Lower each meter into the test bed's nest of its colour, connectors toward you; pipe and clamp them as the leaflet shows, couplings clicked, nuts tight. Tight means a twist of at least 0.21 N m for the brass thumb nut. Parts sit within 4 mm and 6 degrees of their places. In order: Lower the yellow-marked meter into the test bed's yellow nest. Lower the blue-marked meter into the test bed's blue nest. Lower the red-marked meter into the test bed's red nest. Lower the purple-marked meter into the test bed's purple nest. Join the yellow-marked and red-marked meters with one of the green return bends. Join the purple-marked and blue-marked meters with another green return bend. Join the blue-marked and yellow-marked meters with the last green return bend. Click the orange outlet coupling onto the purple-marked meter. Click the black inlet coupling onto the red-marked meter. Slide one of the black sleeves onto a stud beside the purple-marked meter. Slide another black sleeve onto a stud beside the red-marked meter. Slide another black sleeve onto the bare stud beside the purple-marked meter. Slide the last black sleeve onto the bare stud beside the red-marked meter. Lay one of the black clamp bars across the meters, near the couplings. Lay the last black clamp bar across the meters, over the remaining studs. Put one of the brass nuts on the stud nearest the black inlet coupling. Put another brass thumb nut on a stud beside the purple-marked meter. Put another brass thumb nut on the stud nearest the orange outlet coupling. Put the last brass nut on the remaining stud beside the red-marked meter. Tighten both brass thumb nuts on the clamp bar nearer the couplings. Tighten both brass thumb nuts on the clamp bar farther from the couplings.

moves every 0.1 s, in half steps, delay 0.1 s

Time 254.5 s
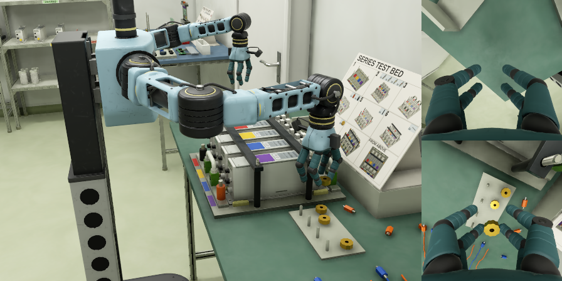C523 R562623494499600500577501563045t519470631i519531631m481520630r481480630e491569459 L525609672498600501450500414033t519525631i519475631m481475632r481525631e454570695

R425466632501450502500e524490517
R421478634499450503500e533492524
R422484636501450502500
R420488637501448502500
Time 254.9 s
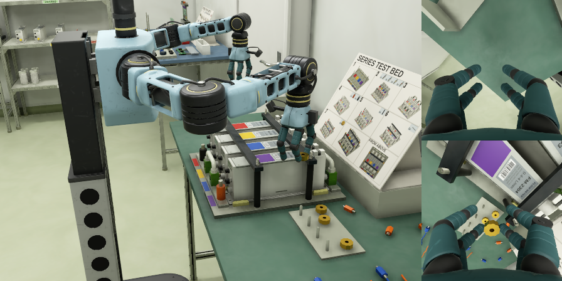C523 R551618514499600499558501581045t519470631i519531631m481520630r481480630e495568462 L525609672498600501450500414033t519525631i519475631m481475632r481525631e454570695

R420488637501448502500
R422488636501448502500
R422488636503448501500e566496569
R422488636503448501500e566494580
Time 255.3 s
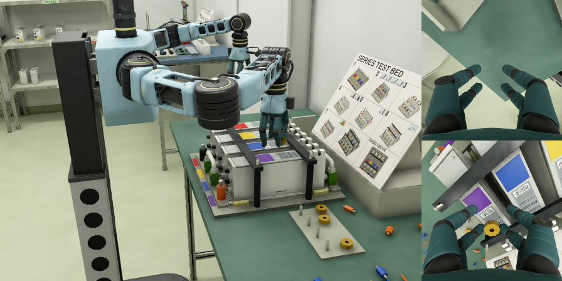C523 R541617533499600498537502593045t519470631i519531631m481520630r481480630e501568467 L525609672498600501450500414033t519525631i519475631m481475632r481525631e454570695

R420488635503448501500e565494590
R420488635501450502500e565494606
R420488635501450502500e562496615
R420486635503450501500e555494624
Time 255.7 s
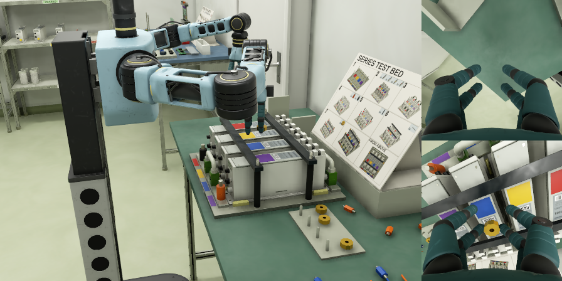C523 R528615558499600498508502600045t519470631i519531631m481520630r481480630e514567485 L525609672498600501450500414033t519525631i519475631m481475632r481525631e454570695

R420488635503448501500e547492630
R421488634503448501500
R421488634502448499500
R423488633502450499500
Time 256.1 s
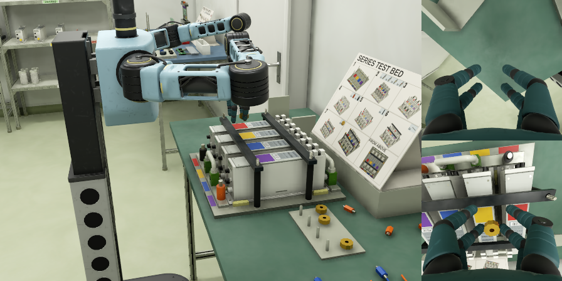C523 R518613576499600498484502599045t519470631i519531631m481520630r481480630e519566500 L525609672498600501450500414033t519525631i519475631m481475632r481525631e454570695

R430488622502454499500
R440490603503460501500
R458494568
R473496536
